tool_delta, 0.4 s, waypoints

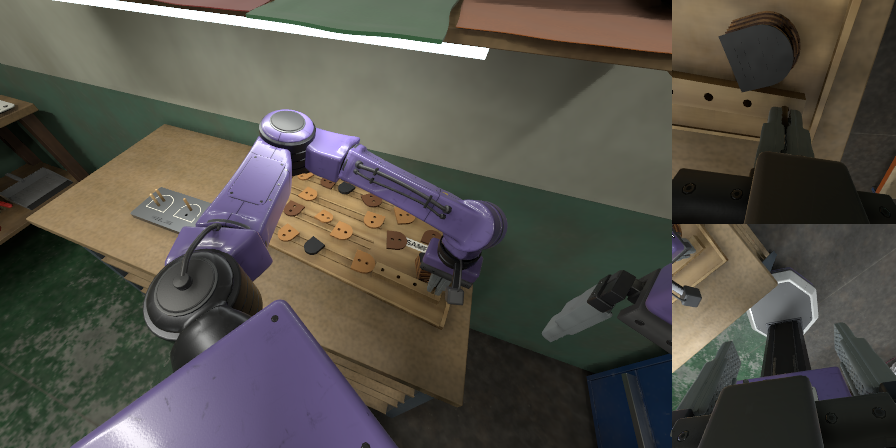R 254 271 51, 0 100 0, 64 0 -77, 94. L 216 540 267, 0 100 0, 88 0 -48, 7. Base. Head 50 51. Camera 599, 0 78 63, 100 0 0

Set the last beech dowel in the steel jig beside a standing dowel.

R500500500 L500494444500500500493 B500500500
